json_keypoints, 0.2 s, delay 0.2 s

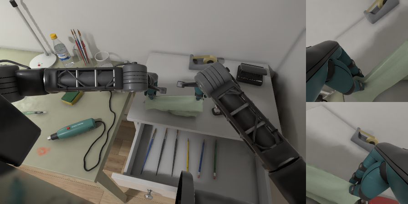R 524 -202 973, 0 1 -100, 100 0 0, 0, tips 15 33 124, 21 46 124, 4 45 124, -12 47 122. L 506 -24 956, 0 0 -100, -100 0 0, 0, tips 14 -36 125, 22 -50 126, 5 -48 126, -12 -47 122. Base. Camera 70 -158 1523, 57 17 -80, 22 -97 -5
{"right": {"points": [523.9, -202.7, 1093.1, 514.4, -201.9, 973.1, 534.4, -201.9, 973.1], "thumb": [15.1, 32.7, 123.9], "index": [21.4, 45.9, 124.1], "middle": [3.9, 45.4, 124.4], "ring": [-12.3, 46.9, 121.9]}, "left": {"points": [506.3, -24.1, 1075.7, 495.9, -24.2, 955.7, 515.9, -24.2, 955.7], "thumb": [14.4, -35.9, 125.2], "index": [21.6, -50.4, 125.7], "middle": [4.8, -48.2, 126.4], "ring": [-12.3, -46.7, 121.8]}, "base": [0.0, 0.0, 0.000]}

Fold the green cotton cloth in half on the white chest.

{"right": {"points": [533.8, -203.3, 1087.1, 524.4, -202.6, 967.0, 544.4, -202.5, 967.2], "thumb": [15.9, 46.2, 119.9], "index": [19.9, 38.6, 121.2], "middle": [4.3, 42.3, 122.7]}, "left": {"points": [516.2, -23.7, 1069.7, 505.9, -23.8, 949.7, 525.9, -23.9, 949.7], "thumb": [16.5, -54.4, 118.3], "index": [20.1, -40.0, 121.6], "middle": [4.9, -42.2, 123.4], "ring": [-12.3, -46.6, 121.8]}, "base": [-0.1, 0.0, 0.000]}
